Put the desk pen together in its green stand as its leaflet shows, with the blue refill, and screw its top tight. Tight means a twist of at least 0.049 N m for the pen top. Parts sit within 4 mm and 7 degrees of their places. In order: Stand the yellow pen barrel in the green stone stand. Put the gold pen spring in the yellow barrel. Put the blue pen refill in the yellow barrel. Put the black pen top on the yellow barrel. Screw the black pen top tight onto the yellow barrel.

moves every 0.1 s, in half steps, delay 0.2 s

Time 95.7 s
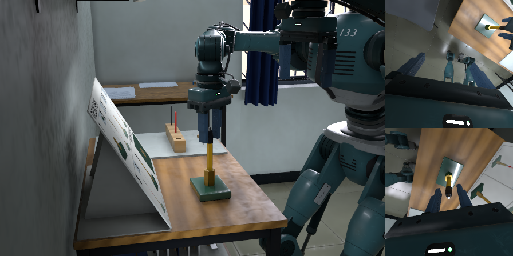C515 R509572490499600500433499425046e520517565 L556533462500600500454500589110e617511431

R515442523
R531454547
R543464570
R551472582
R552476578
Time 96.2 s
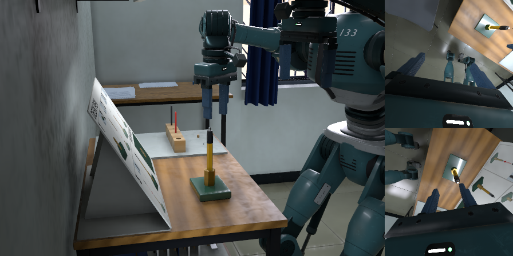C515 R515559500498600500433499425050e516510575 L556533462500600500454500589110e617511431

R541484560
R525490539
R511496517
hold
hold
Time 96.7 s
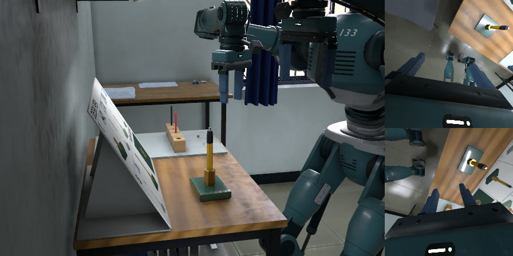C515 R524554513499600500433499425050e512507588 L556533462500600500454500589110e617511431

hold
hold
hold
hold
hold
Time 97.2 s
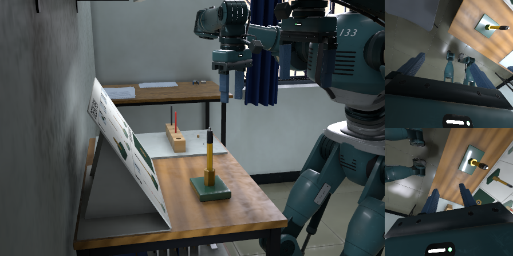C515 R524554513499600500433499425050e512507587 L556533462500600500454500589110e617511431

hold
hold
hold
hold
hold
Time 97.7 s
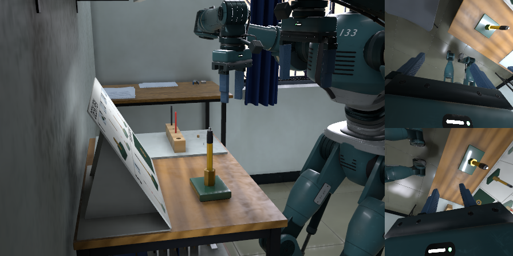C515 R524554513499600500433499425050e512507587 L556533462500600500454500589110e617511431

done
